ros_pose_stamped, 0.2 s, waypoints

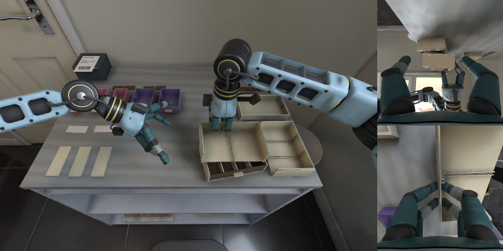R 457 -89 97, 0 1 -100, -100 0 0, 0, tips 18 -8 131, 19 7 130, -19 7 131, -19 -8 131. L 409 54 128, 0 -78 -62, 100 0 0, 93, tips 19 47 131, 19 -62 131, -19 -94 113, -19 94 114. Base. Head 0 53. Camera 128 0 532, 60 0 -80, 0 -100 0
right_pose: {position: {x: 0.4575, y: -0.0889, z: 0.0966}, orientation: {x: -0.708, y: 0.707, z: 0.005, w: 0.002}}
right_gripper: {position: 0.0000}
right_thumb: {thumb_x: 0.0185, thumb_y: -0.0082, thumb_z: 0.1305}
right_index: {index_x: 0.0186, index_y: 0.0065, index_z: 0.1302}
right_middle: {middle_x: -0.0186, middle_y: 0.0071, middle_z: 0.1307}
right_ring: {ring_x: -0.0186, ring_y: -0.0075, ring_z: 0.1306}
left_pose: {position: {x: 0.4089, y: 0.0542, z: 0.1283}, orientation: {x: 0.636, y: 0.636, z: -0.308, w: 0.308}}
left_gripper: {position: 0.0934}
left_thumb: {thumb_x: 0.0188, thumb_y: 0.0473, thumb_z: 0.1310}
left_index: {index_x: 0.0186, index_y: -0.0624, index_z: 0.1314}
left_middle: {middle_x: -0.0186, middle_y: -0.0941, middle_z: 0.1130}
left_ring: {ring_x: -0.0186, ring_y: 0.0939, ring_z: 0.1136}
base: {forward: 0.0000, left: 0.0000, turn_left: 0.000}
head: {pan: -0.001, tilt: 0.920}

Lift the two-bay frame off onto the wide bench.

right_pose: {position: {x: 0.4574, y: -0.0895, z: 0.1051}, orientation: {x: -0.708, y: 0.707, z: 0.006, w: 0.001}}
right_thumb: {thumb_x: 0.0186, thumb_y: 0.0102, thumb_z: 0.1212}
right_index: {index_x: 0.0186, index_y: -0.0214, index_z: 0.1105}
right_middle: {middle_x: -0.0186, middle_y: -0.0237, middle_z: 0.1089}
right_ring: {ring_x: -0.0186, ring_y: 0.0200, ring_z: 0.1124}
left_pose: {position: {x: 0.4088, y: 0.0542, z: 0.1283}, orientation: {x: 0.636, y: 0.637, z: -0.308, w: 0.308}}
left_thumb: {thumb_x: 0.0188, thumb_y: 0.0471, thumb_z: 0.1310}
left_middle: {middle_x: -0.0186, middle_y: -0.0942, middle_z: 0.1129}
left_ring: {ring_x: -0.0186, ring_y: 0.0942, ring_z: 0.1132}
base: {forward: -0.0001, left: 0.0001, turn_left: 0.000}
